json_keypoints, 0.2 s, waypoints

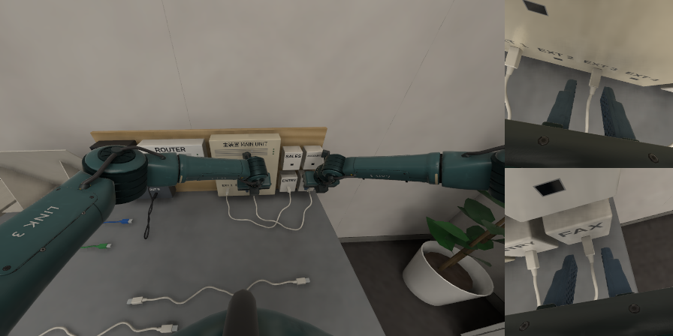R 601 -264 868, 52 -2 -86, -4 -100 0, 31. L 599 -27 870, 52 2 -85, 3 -100 0, 31. Base. Camera 116 -4 1333, 80 -4 -60, -5 -100 0
{"right": {"points": [539.4, -261.0, 971.0, 602.2, -238.4, 868.1, 600.4, -288.9, 868.3]}, "left": {"points": [536.9, -29.4, 972.0, 600.3, -52.5, 869.6, 598.6, -2.0, 869.7]}, "base": [0.0, 0.0, 0.000]}

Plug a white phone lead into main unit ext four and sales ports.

{"right": {"points": [510.2, -245.9, 981.5, 575.2, -230.7, 878.6, 567.6, -280.6, 878.9]}, "left": {"points": [507.3, -11.2, 980.7, 573.2, -25.9, 878.3, 565.0, 23.9, 878.4]}, "base": [0.2, 0.0, 0.000]}
